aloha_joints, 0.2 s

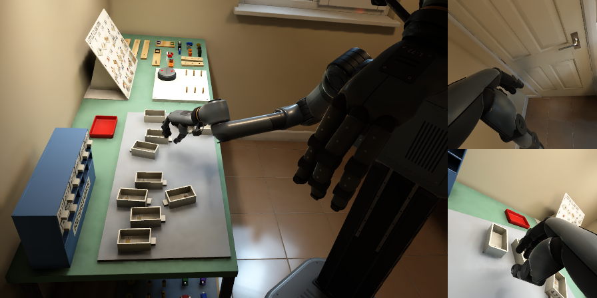R joints -27 29 18 111 -13 -66 68, 349 -634 89, 10 -27 -96, 32 -90 29, 20, tips 17 28 123, 25 65 124, 6 65 124, -13 40 67. L joints 106 52 -58 90 81 -98 60, 603 60 581, 0 0 -100, -100 0 0, 96, tips 17 13 122, 29 -106 123, 6 -107 125, -18 -107 121. Torso joints 701. Camera 923 182 812, -57 -55 -61, -75 65 11
[1.856, 0.902, -1.013, 1.578, 1.405, -1.710, 1.056, 1.00, 0.017, 0.013, 0.122, 0.029, -0.106, 0.123, 0.006, -0.107, 0.125, -0.018, -0.107, 0.121, -0.464, 0.502, 0.316, 1.934, -0.236, -1.147, 1.192, 0.21, 0.017, 0.028, 0.123, 0.025, 0.065, 0.124, 0.006, 0.065, 0.124, -0.013, 0.040, 0.067, 0.701]

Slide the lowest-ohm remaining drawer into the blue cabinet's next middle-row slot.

[1.856, 0.902, -1.014, 1.578, 1.405, -1.710, 1.056, 1.00, 0.017, 0.013, 0.122, 0.029, -0.106, 0.123, 0.006, -0.107, 0.125, -0.018, -0.107, 0.121, -0.526, 0.503, 0.417, 1.937, -0.110, -1.167, 1.151, 0.21, 0.017, 0.028, 0.123, 0.025, 0.065, 0.124, 0.006, 0.065, 0.124, -0.013, 0.040, 0.067, 0.701]
